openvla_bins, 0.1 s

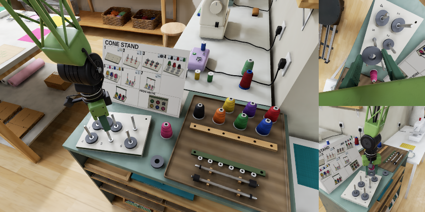R -194 63 684, 6 68 73, -41 -65 64, 50. Camera 683, -6 -68 -73

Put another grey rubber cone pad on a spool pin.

127 137 139 128 128 128 98
